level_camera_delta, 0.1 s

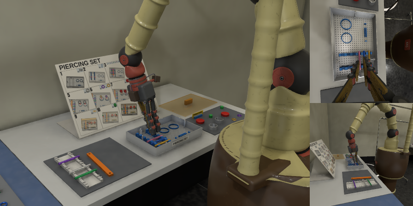R 1 543 1097, 29 95 -7, 65 -25 -72, 11. Base. Camera 605, 1 37 93, 100 -2 0

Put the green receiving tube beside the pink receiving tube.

R479486475502500502503
